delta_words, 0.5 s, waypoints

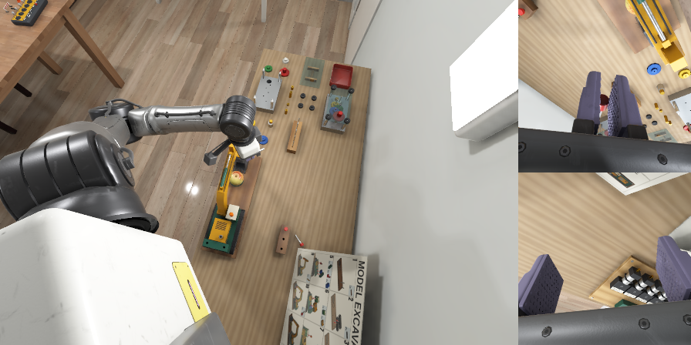R 30 727 -314, -1 100 -2, 50 -1 -86, 94. L -37 615 294, 5 100 -5, -45 7 89, 12. Base. Head 61 69. Camera 937, 0 93 36, 100 0 0

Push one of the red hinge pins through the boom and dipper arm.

R right 0 tipaway 0 L left 100 up 11 away 62 tipaway 4 cw 32 tipright 4 close 6 B500500500 E499500
